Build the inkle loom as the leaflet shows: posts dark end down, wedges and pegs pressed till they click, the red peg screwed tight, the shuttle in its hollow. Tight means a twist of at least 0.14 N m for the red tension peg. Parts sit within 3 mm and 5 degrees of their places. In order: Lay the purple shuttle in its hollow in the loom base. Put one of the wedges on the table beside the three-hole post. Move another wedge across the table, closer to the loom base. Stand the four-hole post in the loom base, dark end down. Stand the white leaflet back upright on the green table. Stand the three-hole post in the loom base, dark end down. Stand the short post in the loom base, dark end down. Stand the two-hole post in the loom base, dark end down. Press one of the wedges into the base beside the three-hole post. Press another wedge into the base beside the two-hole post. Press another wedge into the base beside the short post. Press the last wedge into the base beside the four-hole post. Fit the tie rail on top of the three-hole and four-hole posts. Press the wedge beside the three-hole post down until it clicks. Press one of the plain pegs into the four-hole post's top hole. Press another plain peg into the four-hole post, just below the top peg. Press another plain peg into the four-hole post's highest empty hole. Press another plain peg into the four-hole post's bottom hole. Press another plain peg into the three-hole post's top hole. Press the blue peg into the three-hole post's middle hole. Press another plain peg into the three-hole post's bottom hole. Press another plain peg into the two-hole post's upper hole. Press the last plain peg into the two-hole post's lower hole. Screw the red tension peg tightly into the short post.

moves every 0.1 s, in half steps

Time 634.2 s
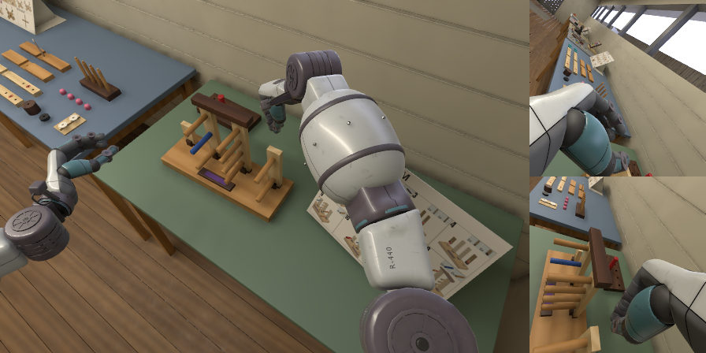C553 R504642396500600499458500591000t519551652i525563655m509556578e541605265 L397638377559523578580501440027t521466653i534418654m509418654e305619242

B500528487
B500530485
B501531484
B501532483
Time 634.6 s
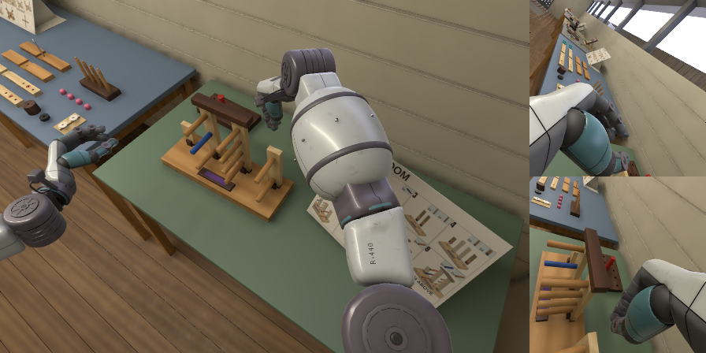C553 R503642399500600499462500592000t519551652i525563655m509556578e535605266 L395638384562523575577500437027t521466653i534418654m509418654e298619252

B501534483
B501536482
B501538482
B501539481
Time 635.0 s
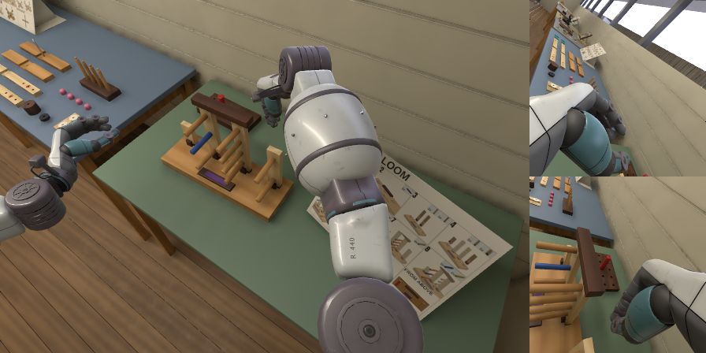C553 R502642402500600499466500594000t519551652i525563655m509556578e528605268 L394638392565523572574500433027t521466653i534418654m509418654e290619266

B500540481
B501541479
B501542479
B501543479
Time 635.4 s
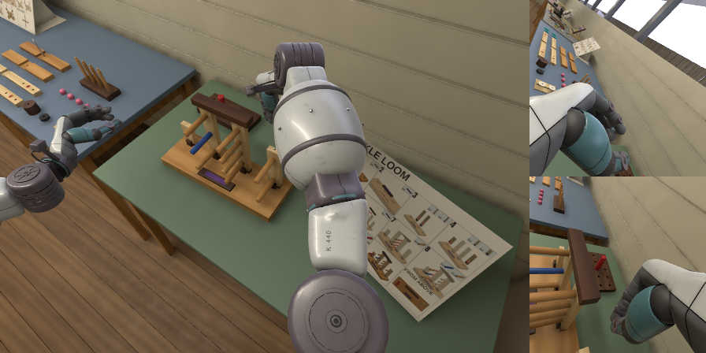C553 R501642406500600499472500596000t519551652i525563655m509556578e520605271 L393638402569523568570500429027t521466653i534418654m509418654e282619282

B501543479
B501543478
B501544478
B501544478
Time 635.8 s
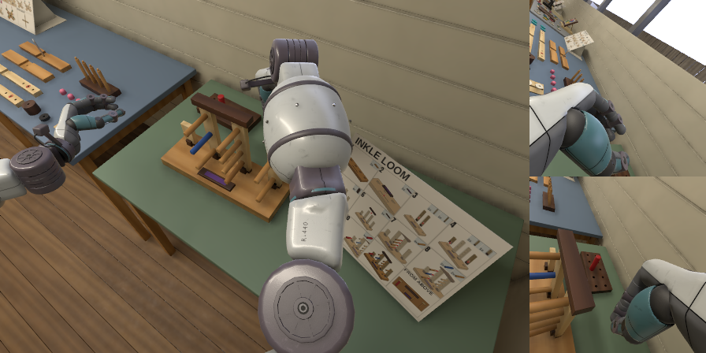C553 R501642410500600499478500597000t519551652i525563655m509556578e511605274 L392638413573523564566500425027t521466653i534418654m509418654e274619299

B501544479
B501544479
B501544479
B501543478
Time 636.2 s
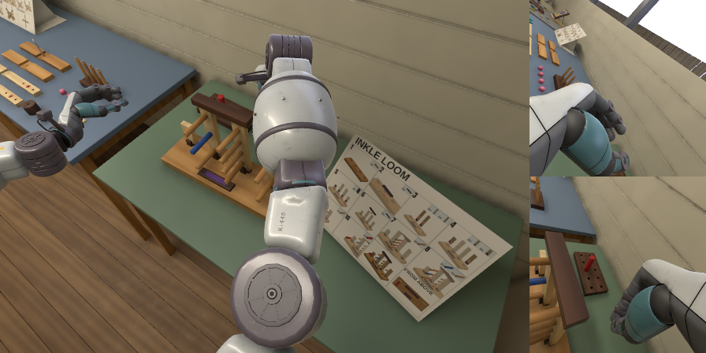C553 R500642414500600499483500599000t519551652i525563655m509556578e502605278 L392638424577523560561500421027t521466653i534418654m509418654e268619317

B501542479
B501542479
B501541480
B501540480
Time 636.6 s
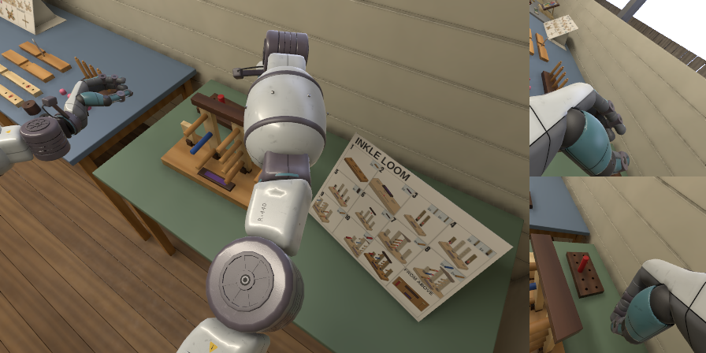C553 R500642417499600499489500599000t519551652i525563655m509556578e494605282 L392638433580523556557500418027t521466653i534418654m509418654e262619335

B501538481
B501537481
B501536482
B501535483
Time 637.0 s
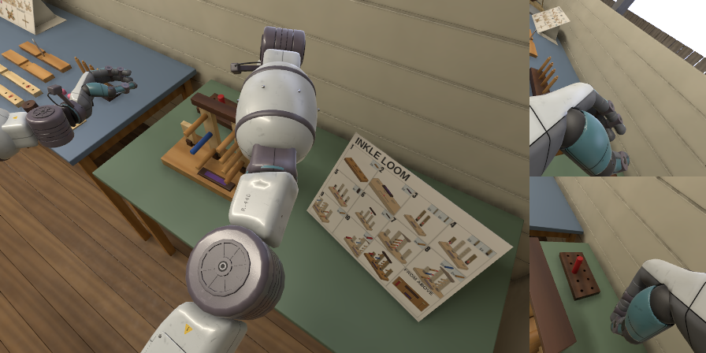C553 R500642421499600499494501600000t519551652i525563655m509556578e487605286 L394638442583523551553500415027t521466653i534418654m509418654e259619351

B500533484
B500531485
B500529486
B501527487
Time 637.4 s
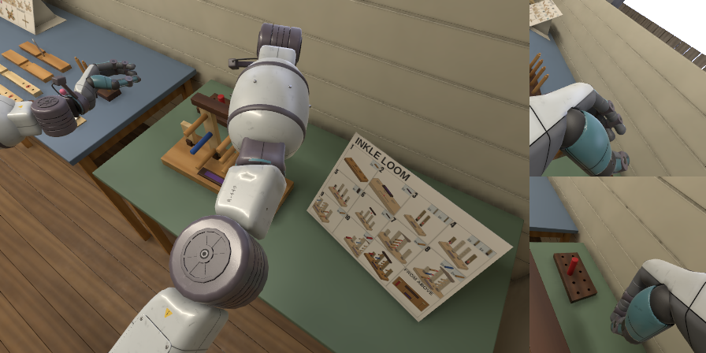C553 R500642424499600499498501600000t519551652i525563655m509556578e482605290 L395638450585523548549500413027t521466653i534418654m509418654e256619364

B501524488
B501522489
B500520490
B500519490
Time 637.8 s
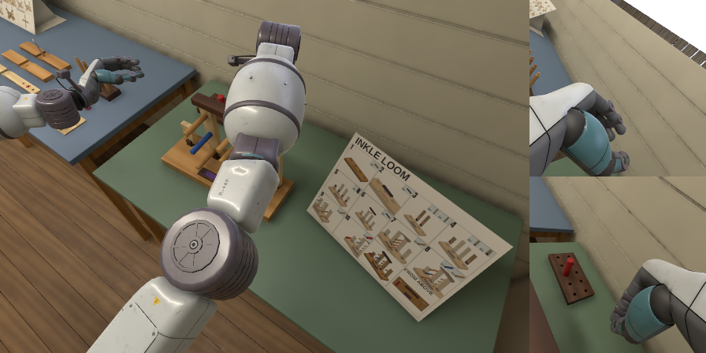C553 R501642427499600499502501600000t519551652i525563655m509556578e478605293 L396638456587523544546500411027t521466653i534418654m509418654e254619374

B500516492
B500514493
B500511495
B500509496
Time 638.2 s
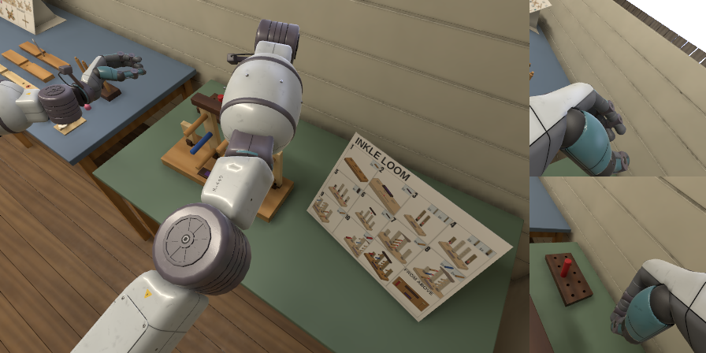C553 R501642428499600499504501600000t519551652i525563655m509556578e475605294 L397638460588523543544500410027t521466653i534418654m509418654e254619381

B500506497
hold
hold
hold
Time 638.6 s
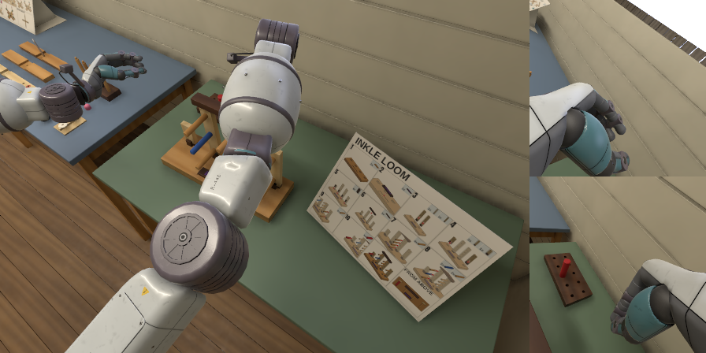C553 R501642429499600499505501600000t519551652i525563655m509556578e474605295 L397638461588523542543500410027t521466653i534418654m509418654e253619382

R482498509503496497500
R461498521506492493500
R434496533510488488500
R419496541513486484500
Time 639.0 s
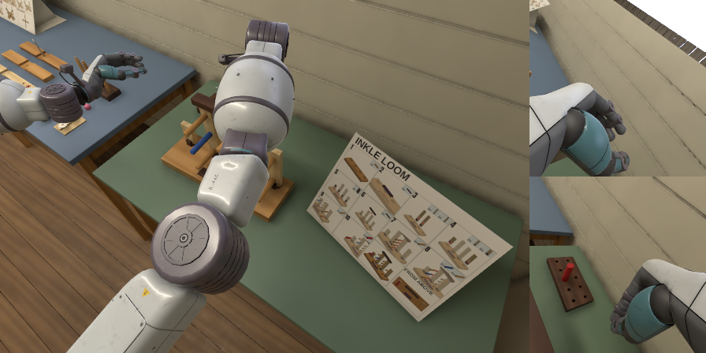C553 R497642431502600502501498600000t519551652i525563655m509556578e475605295 L397638461588523542543500410027t521466653i534418654m509418654e253619382

R405494548515482482500e485482506
R400494552516480481500e482496515
R396494554516480481500e479504518
R398498553516480481500
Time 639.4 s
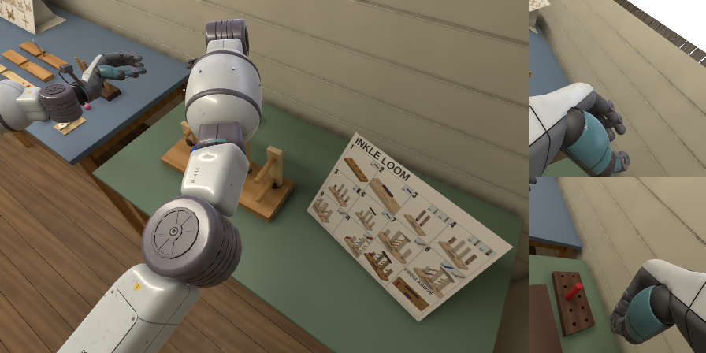C553 R475640443515598515486487598000t519551652i525563655m509556578e471603297 L397638461588523542543500410027t521466653i534418654m509418654e253619382

R396498554518480480500
R395500550518478480500
R393508544516478481500e471502524
R394518537513478484500e472504521
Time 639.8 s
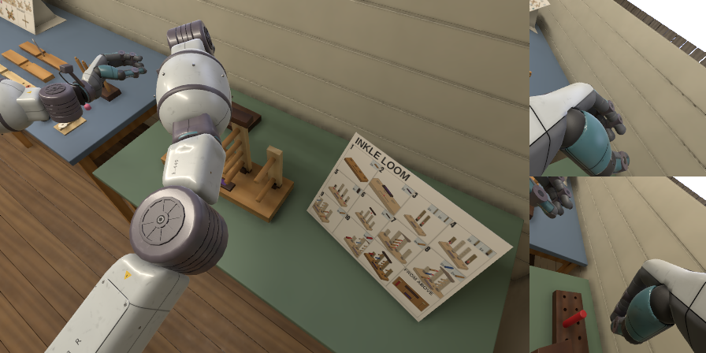C553 R455640453525592528470480593000t519551652i525563655m509556578e465604302 L397638461588523542543500410027t521466653i534418654m509418654e253619382

R395532522510478488500e487522516
R405550504507480491500e504534509
R426566479501484497500
R448578458493488505500
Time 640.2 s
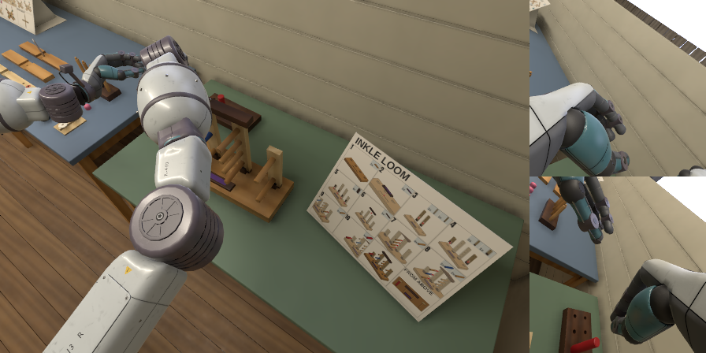C553 R436649455527589536456478587000t519551652i525563655m509556578e464609304 L397638461588523542543500410027t521466653i534418654m509418654e253619382

R467584442488490509500e547548476 Le500500500
R478586440487492511500e550566475
R485580450489496511500e541556478
R491570465492498507500
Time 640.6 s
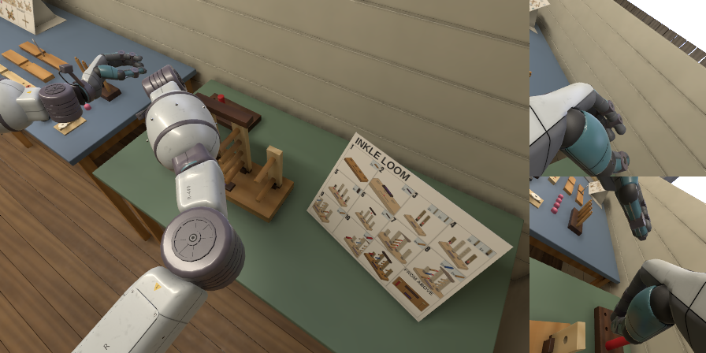C553 R430665444520593531453481586000t519551652i525563655m509556578e473619300 L397638460588523542543500410027t521466653i534418654m509418654e253619382

R495554481495498504500
R497540493
R499522498498500501500
R502508499
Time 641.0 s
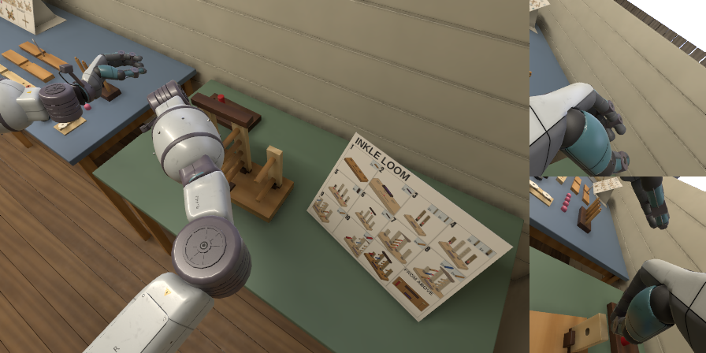C553 R429674441518594530452482586000t519551652i525563655m509556578e475623299 L397638461588523542543500410027t521466653i534418654m509418654e253619382

hold
hold
R499502498
R499506496498500501500
R498510494
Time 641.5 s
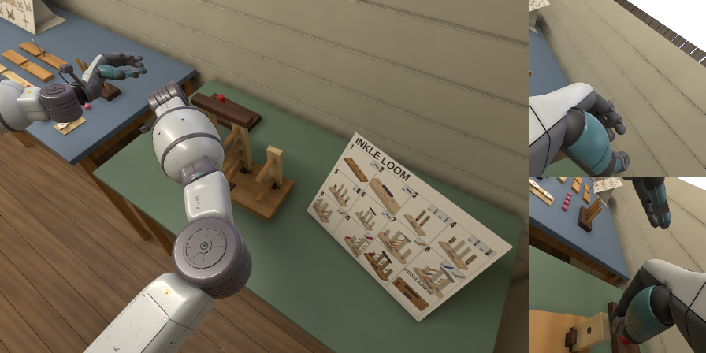C553 R429675441518594529452483586000t519551652i525563655m509556578e475623299 L397638461588523542543500410027t521466653i534418654m509418654e253619382

R498510494497502499500
R499508496
R499506498
hold
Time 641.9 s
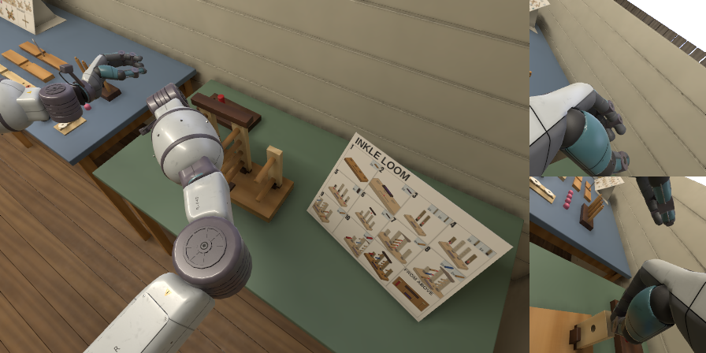C553 R428676440519594528453484587000t519551652i525563655m509556578e475624299 L397638461588523542543500410027t521466653i534418654m509418654e253619382

hold
hold
hold
R500506500
R500512500
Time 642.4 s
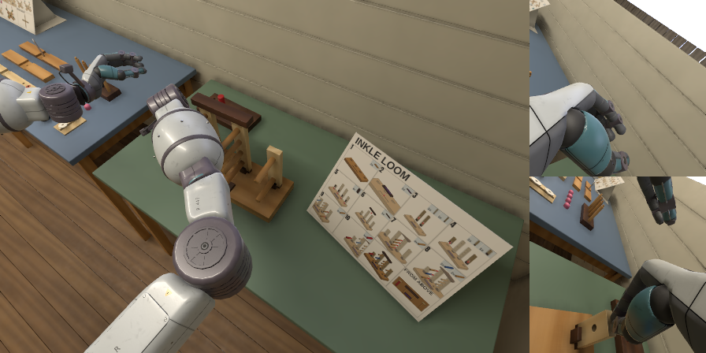C553 R428677440519594528453484587000t519551652i525563655m509556578e476624299 L397638461588523542543500410027t521466653i534418654m509418654e253619382

R500516500
R500518500
R501522502
R504528505
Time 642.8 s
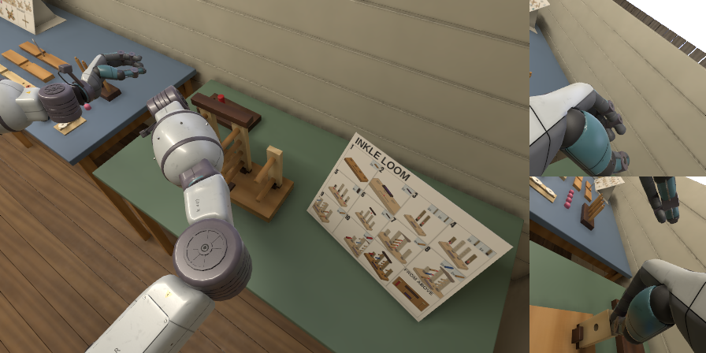C553 R428678440519594528453484587000t517552652i525563655m509556578e476625299 L397638460588522542543501410027t521466653i534418654m509418654e253619382

R505532507
R505534507
R505536509
hold
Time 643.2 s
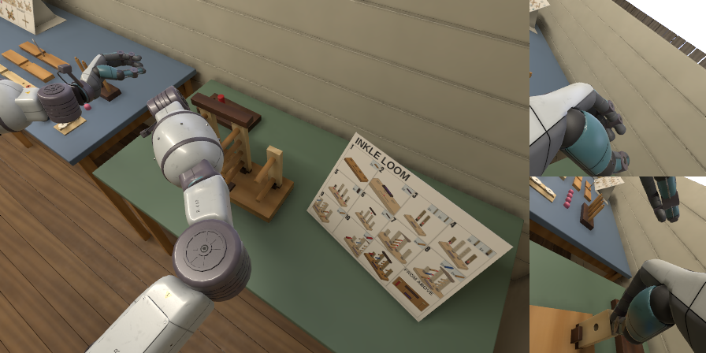C553 R428678440519594529453483587000t517552652i525564655m509556578e475625299 L397637460588522542543501410027t521466653i534418654m509418654e253619382

R505538509
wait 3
Lt500505501i499493502m500504497
Lt500520503i497477504m498519483
Lt501532502i494464501m498528460
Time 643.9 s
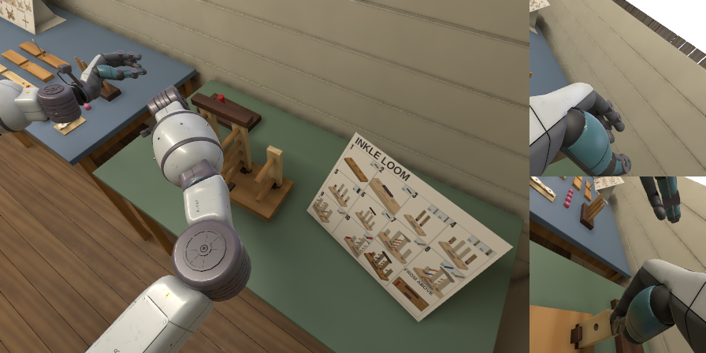C553 R428678440519594529453483587000t517552652i525564655m509556578e475625299 L397637460588522542543501410039t521477655i532404658m508430644e253619382

Lt500541498i490465498m499521453
Lt501530496i492474495m501508458
Lt500518496i494486496
Lt500507498i497495498m501501490
